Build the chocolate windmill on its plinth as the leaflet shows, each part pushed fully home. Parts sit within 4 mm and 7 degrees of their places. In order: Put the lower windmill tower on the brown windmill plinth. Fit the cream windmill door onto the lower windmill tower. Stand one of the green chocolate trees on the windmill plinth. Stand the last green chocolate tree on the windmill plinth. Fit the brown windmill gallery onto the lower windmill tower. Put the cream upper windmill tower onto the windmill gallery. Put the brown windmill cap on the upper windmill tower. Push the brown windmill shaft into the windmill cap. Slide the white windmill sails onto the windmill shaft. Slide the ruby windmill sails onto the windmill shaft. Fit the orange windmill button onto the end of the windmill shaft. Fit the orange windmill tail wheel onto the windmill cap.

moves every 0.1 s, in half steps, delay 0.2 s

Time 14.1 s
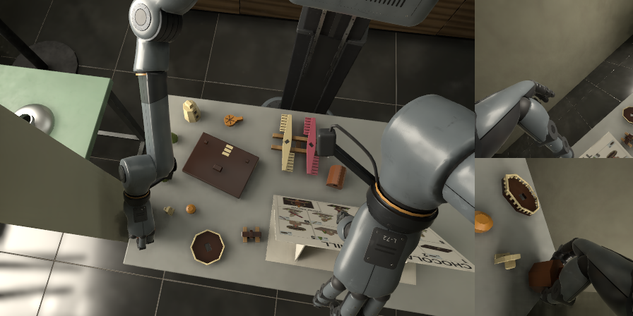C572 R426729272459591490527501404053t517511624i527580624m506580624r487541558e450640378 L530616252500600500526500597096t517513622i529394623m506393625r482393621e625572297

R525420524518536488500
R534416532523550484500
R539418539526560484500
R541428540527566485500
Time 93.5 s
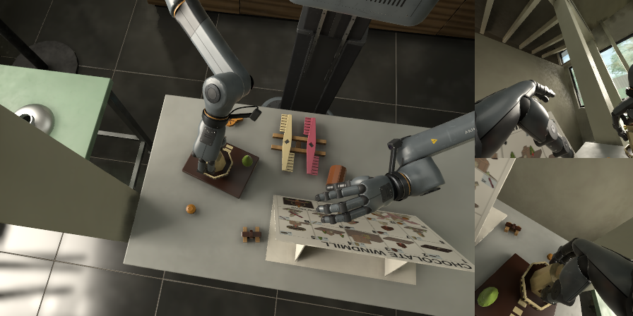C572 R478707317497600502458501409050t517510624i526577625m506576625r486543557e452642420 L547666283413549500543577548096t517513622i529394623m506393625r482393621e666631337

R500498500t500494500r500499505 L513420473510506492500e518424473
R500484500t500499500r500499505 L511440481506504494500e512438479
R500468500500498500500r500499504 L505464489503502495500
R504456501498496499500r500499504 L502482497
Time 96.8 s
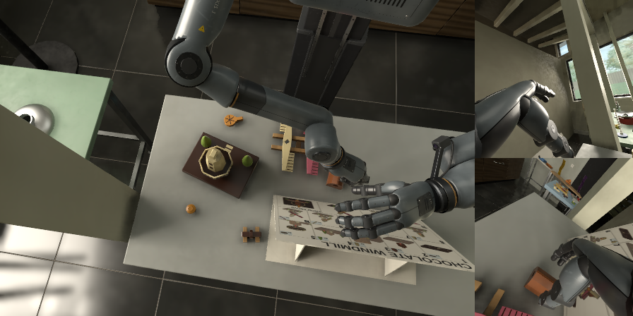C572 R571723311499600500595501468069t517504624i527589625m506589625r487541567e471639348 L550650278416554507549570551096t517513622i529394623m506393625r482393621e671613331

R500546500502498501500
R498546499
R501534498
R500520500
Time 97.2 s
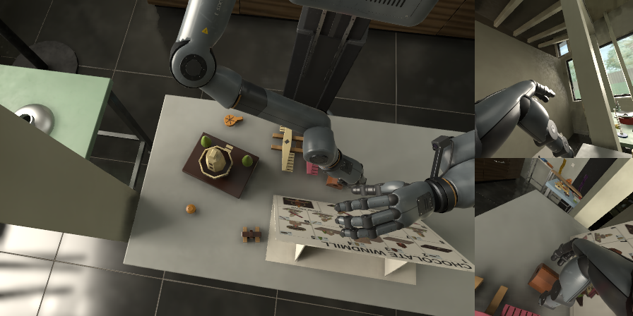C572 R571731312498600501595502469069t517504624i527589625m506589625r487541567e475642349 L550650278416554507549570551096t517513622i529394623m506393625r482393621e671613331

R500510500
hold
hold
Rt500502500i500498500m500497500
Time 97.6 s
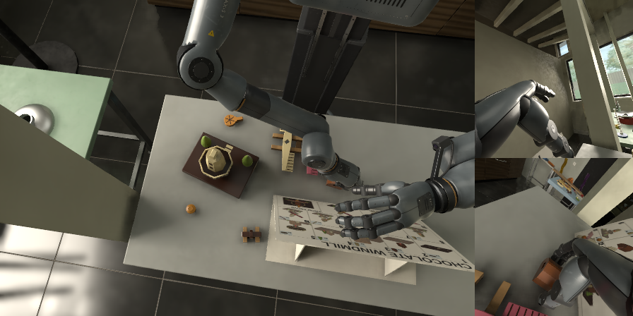C572 R571735311498600501595502469069t517504624i527589625m506589625r487541567e476643349 L550650278416554507549570551096t517513622i529394623m506393625r482393621e671613331

Rt500508500i499493500m500492500
Rt500512500i499489500m500488500
Rt500511500i499489500m500488500
Rt500510500i499489500m500487500
Rt500501500i499489500m500494500
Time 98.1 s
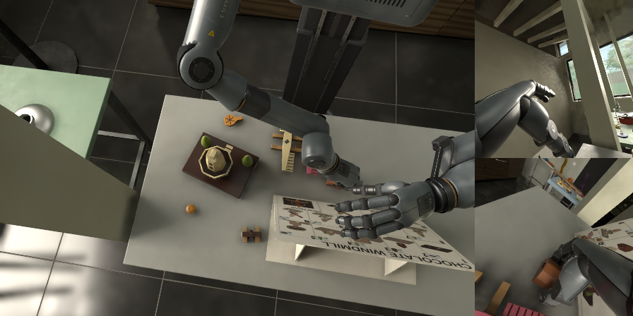C572 R571735311498600501595502469051t517513624i527580625m506579625r487541567e476643350 L550650278416554507549570551096t517513622i529394623m506393625r482393621e671613331

Rt500498500i500498500m500498499
Rt500507499i500498499m500497498r500500499
Rt501517498i500496499m500494498r500500497
Rt502521496i499493498m500492497
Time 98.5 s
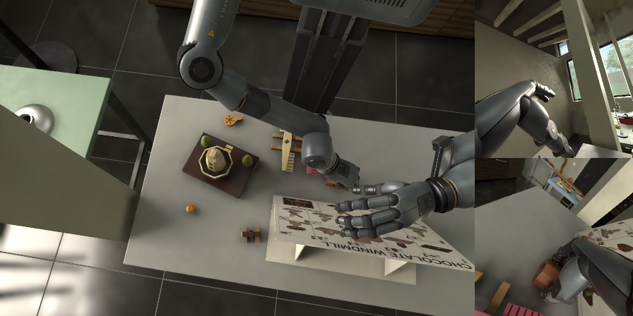C572 R571735311498600501595502469043t517514624i526574625m506573625r487541566e476643350 L550650278416554507549570551096t517513622i529394623m506393625r482393621e671613331

Ri499492498m500491497r500500497
R500496500t501520496i499490498m500489497r500500497
R497482501500502500500i499489498r500500497
R491464496501504498500r500500497
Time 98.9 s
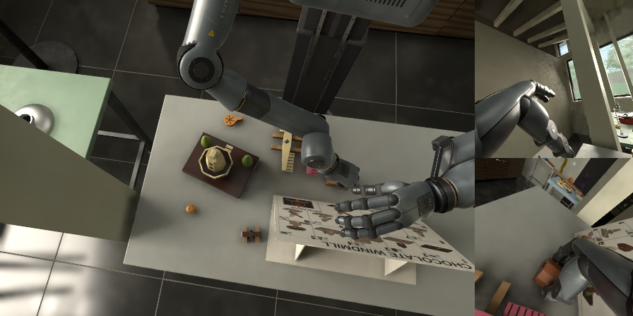C572 R571735311498600501595502469041t517516623i526574625m506573625r487541562e476643350 L550650278416554507549570551096t517513622i529394623m506393625r482393621e671613331

R477450492506508494500
R458440486511514491500t502519497r500501497
R439434480518522488500
R421432473523528484500e430430503
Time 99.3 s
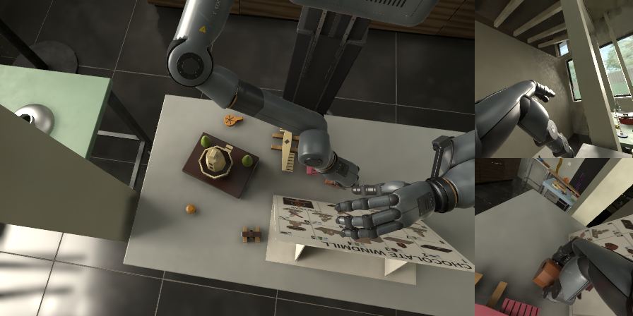C572 R566725310502600505593500463041t516516623i526573625m506573625r487541559e468638349 L550650278416554507549570551096t517513622i529394623m506393625r482393621e671613331

R414434471524532482500i499490498r500501498e432420505
R409436470524532482500
R408440476521528483500
R407442483516522487500
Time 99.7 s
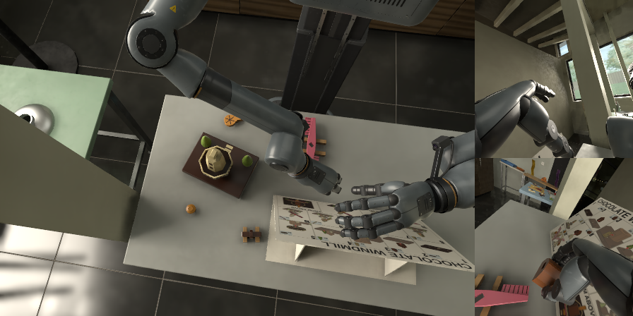C572 R548710304517597519582497442041t517516624i526573625m506573625r486542556e453621351 L550650278416554507549570551096t517513622i529394623m506393625r482393621e671613331

R404448495508512496500
R403456512501502503500
R401462525492492509500
R400466534485486512500
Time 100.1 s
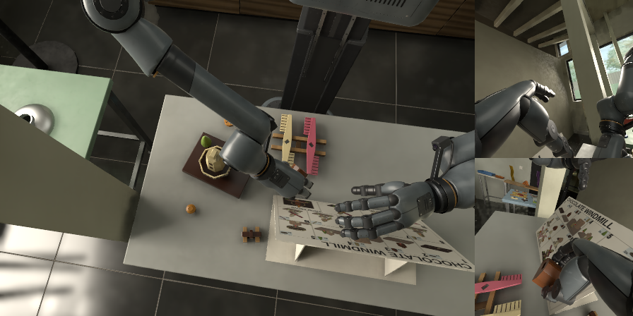C572 R527699302524594523575497434041t517516624i526573625m506573625r486543556e442604357 L550650278416554507549570551096t517513622i529394623m506393625r482393621e671613331

R399470538484482513500
R398470540484482516500e470454576
R399472538484482516500e478456575
R403474536483480515500e485460576
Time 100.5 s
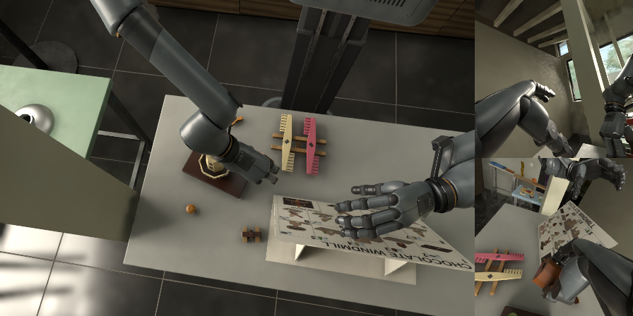C572 R505692310514598513582496443041t517516624i526573625m506573625r486543556e434594374 L550650278416554507549570551096t517513622i529394623m506393625r482393621e671613331

R412482534484482513500
R424492531488486511500
R444504522493490507500
R464512514497494505500
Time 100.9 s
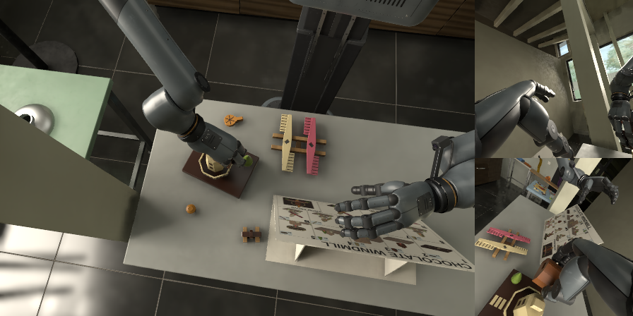C572 R484688317503600500589498454041t517516624i526573625m506573625r486543556e431586389 L550650278416554507549570551096t517513622i529394623m506393625r482393621e671613331

R482516505
R496514499
R500508500
hold
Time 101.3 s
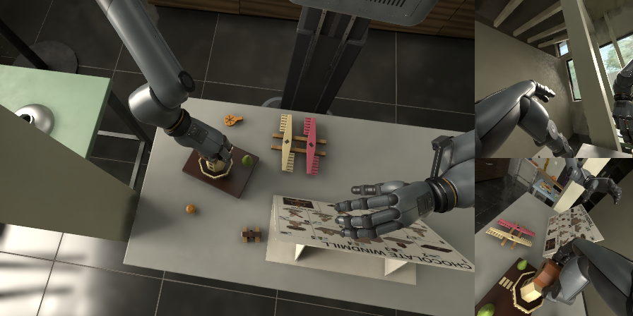C572 R480691318501600500590499456041t517516624i526573625m506573625r486543556e431587391 L550650278416554507549570551096t517513622i529394623m506393625r482393621e671613331

R499500502499500502500
hold
hold
hold
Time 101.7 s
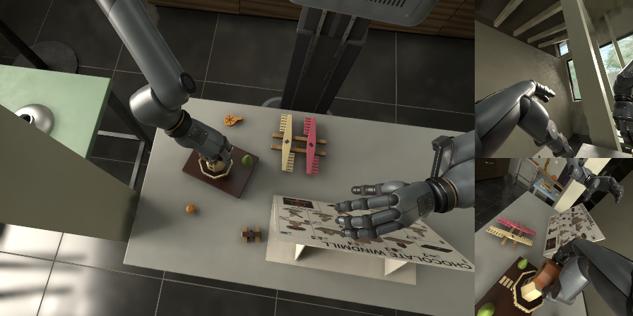C572 R480691318501600499590499456041t517516624i526573625m506573625r486543556e431587391 L550650278416554507549570551096t517513622i529394623m506393625r482393621e671613331

hold
R500504500500498500500
R501508503499498502500
R501508503501498503500
R502506501501498503500
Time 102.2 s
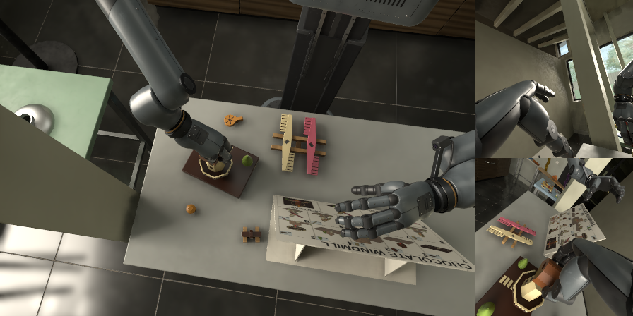C572 R480692318500600499590500457041t517516624i526573625m506573625r486543556e431588390 L550650278416554507549570551096t517513622i529394623m506393625r482393621e671613331

R500508500
R500508500
R500508500
R500508500
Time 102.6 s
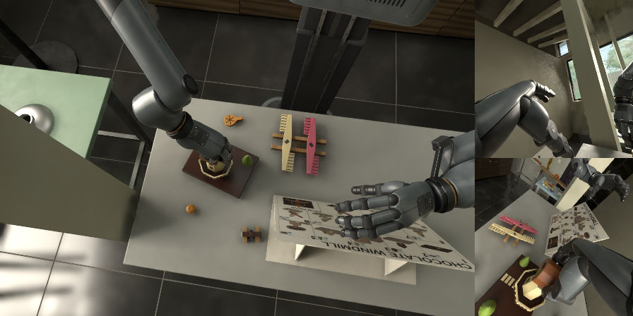C572 R480694318499600499591501458041t517516624i526573625m506573625r486543556e431589389 L550650278416554507549570551096t517513622i529394623m506393625r482393621e671613331

R499508502
R500508500
R500508500
R500508500
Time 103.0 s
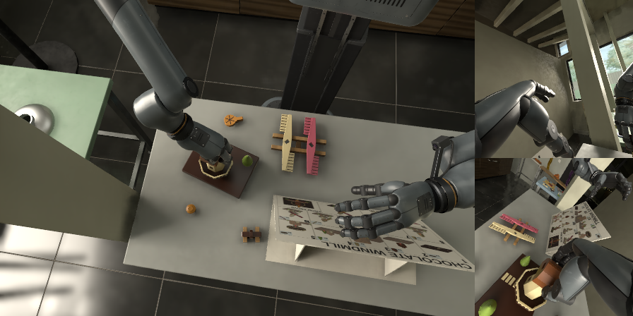C572 R480696318499600499591501458041t517516624i526573625m506573625r486543556e431590389 L550650278416554507549570551096t517513622i529394623m506393625r482393621e671613331

R500508500
R500506500
hold
hold
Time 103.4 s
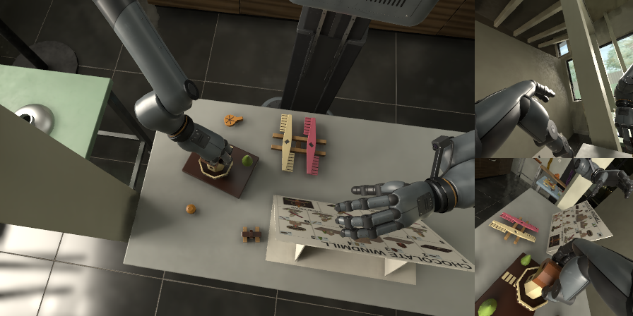C572 R480698318499600499591501458041t517516624i526573625m506573625r486543556e431591388 L550650278416554507549570551096t517513622i529394623m506393625r482393621e671613331

R499502502t501510499i500495499m500495499
Rt501500500i500499500m500499500
Rt500499500i500501500m500501500
Rt500499500i500502500m500502500
Rt500499500i500502500m500502500
Rt500498500i500503500m500503500
Rt500493500i501509500m500510500r500499504
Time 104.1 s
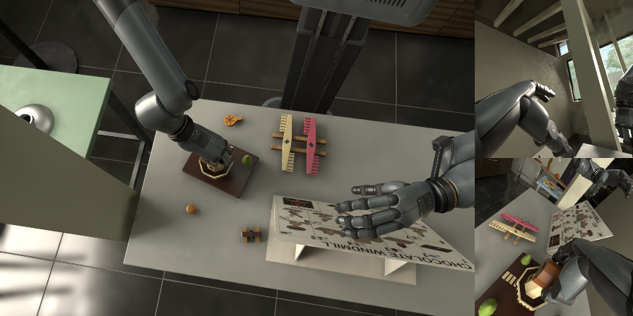C572 R480698318499600499591501458046t517513624i526576625m506576625r486543556e431591388 L550650278416554507549570551096t517513622i529394623m506393625r482393621e671613331

Rt500494500i501509500r500499505
Rt500497500r500499505
Rr500499506
R500492500r500499505
